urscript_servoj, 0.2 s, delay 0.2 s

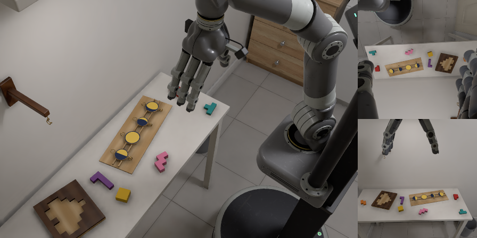R joints -58 9 0 53 -74 164 -106, 285 362 719, 0 0 -100, 0 100 0, 152, tips 0 -92 176, 30 90 178, 0 90 178, -30 90 178. Torso joints 792. Base. Camera -110 957 1434, 39 -49 -78, -76 -64 2
servoj([-1.0118, 0.1516, 0.0022, 0.9260, -1.2942, 2.8591, -1.8506])
rq_move(0)
set_thumb([0.000, -0.092, 0.176])
set_index([0.030, 0.090, 0.178])
set_middle([0.000, 0.090, 0.178])
set_ring([-0.030, 0.090, 0.178])
set_torso([0.792])
set_base([0.000, 0.000, 0.0000])

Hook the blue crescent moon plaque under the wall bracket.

servoj([-0.9569, 0.0983, -0.0119, 1.1153, -0.9790, 2.4945, -1.6146])
set_thumb([0.000, -0.087, 0.178])
set_index([0.030, 0.087, 0.179])
set_middle([0.000, 0.087, 0.179])
set_ring([-0.030, 0.087, 0.179])
set_base([0.000, 0.000, 0.0005])
